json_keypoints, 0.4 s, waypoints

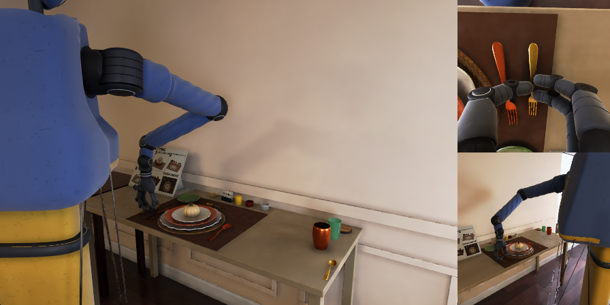R 650 -162 24, 0 0 -100, 63 78 0, 0, tips 0 -12 158, 15 9 160, -15 9 160. Base. Camera -981 -546 676, 98 -3 -21, -3 -100 0
{"arm": {"points": [649.9, -161.9, 144.1, 643.9, -169.5, 24.1, 656.4, -153.9, 24.1], "thumb": [0.0, -12.5, 158.4], "index": [15.2, 8.9, 159.7], "middle": [-15.2, 9.0, 159.7]}, "base": [0.0, 0.0, 0.000]}

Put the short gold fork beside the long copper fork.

{"arm": {"points": [648.8, -163.8, 132.7, 643.7, -171.0, 12.6, 656.2, -155.4, 12.8], "thumb": [0.0, -11.2, 158.1], "index": [15.2, 6.5, 158.5], "middle": [-15.2, 8.0, 159.0]}, "base": [-0.1, 0.0, 0.000]}
